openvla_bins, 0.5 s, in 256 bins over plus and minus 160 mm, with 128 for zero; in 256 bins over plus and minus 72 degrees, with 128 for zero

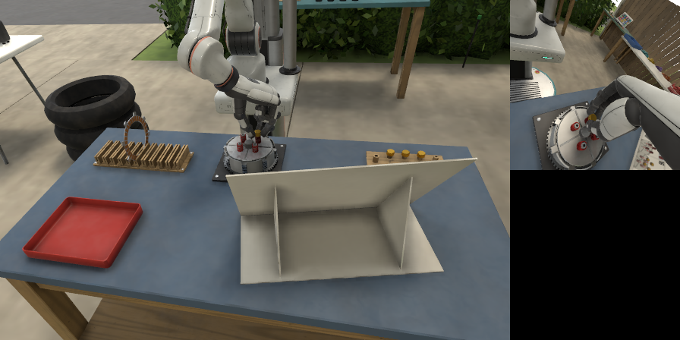R 5 -113 970, 7 77 64, 87 -35 33, 11, tips 21 50 176, 34 81 178, 9 83 178, -15 61 79, -31 60 72. Base. Camera 636, -7 -77 -64

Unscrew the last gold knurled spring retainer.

128 128 128 128 128 128 35 128 115 131 129 136 130 128 135 130 128 128 128 128 128 128 128 128 128
